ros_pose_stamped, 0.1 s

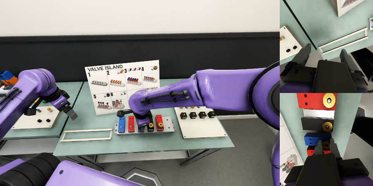R 360 74 83, 0 0 -100, -86 -50 0, 23. L 311 436 148, 0 0 -100, -32 -95 0, 92. Base. Head 14 49. Camera 125 19 610, 64 16 -75, 25 -97 0
right_pose: {position: {x: 0.3600, y: 0.0735, z: 0.0832}, orientation: {x: -0.867, y: 0.498, z: -0.001, w: 0.000}}
right_gripper: {position: 0.0233}
left_pose: {position: {x: 0.3108, y: 0.4363, z: 0.1481}, orientation: {x: -0.987, y: 0.162, z: -0.001, w: 0.002}}
left_gripper: {position: 0.0918}
base: {forward: 0.0000, left: 0.0000, turn_left: 0.000}
head: {pan: 0.249, tilt: 0.848}

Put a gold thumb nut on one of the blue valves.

right_pose: {position: {x: 0.3599, y: 0.0735, z: 0.0792}, orientation: {x: -0.746, y: 0.666, z: 0.001, w: -0.002}}
right_gripper: {position: 0.0134}
left_pose: {position: {x: 0.3113, y: 0.4365, z: 0.1478}, orientation: {x: -0.987, y: 0.162, z: 0.000, w: 0.001}}
